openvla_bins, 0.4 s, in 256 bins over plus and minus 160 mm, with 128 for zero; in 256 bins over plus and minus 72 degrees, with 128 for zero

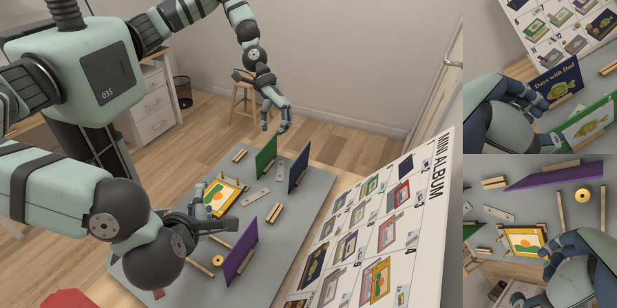R -49 83 498, 11 -64 76, 8 77 63, 37, tips 14 9 101, 14 75 103, 4 41 84, -9 32 70. L 112 -68 718, -14 95 29, -82 -28 50, 30, tips 12 -18 104, 17 -61 105, 3 -60 105, -11 -61 102. Base. Camera 534, -8 -77 -63

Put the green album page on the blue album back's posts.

128 128 128 128 128 128 255 126 121 127 129 133 127 128 151 132 127 166 140 128 128 128 128 128 128 95 128 128 128 128 128 128 128 128 128 128 128 128 128 128 128
